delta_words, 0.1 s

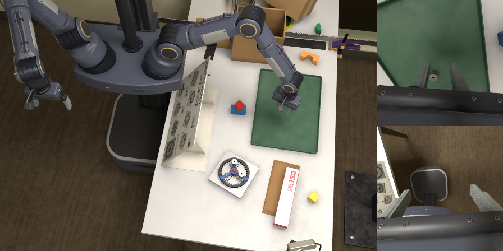R -536 1353 766, 0 100 0, -99 0 13, 110. L 345 1688 910, -1 100 0, -83 0 55, 36. Base. Camera 1792, -3 90 44, 100 4 0

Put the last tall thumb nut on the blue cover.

R right 0 tipaway 0 L right 32 down 10 away 33 ccw 9
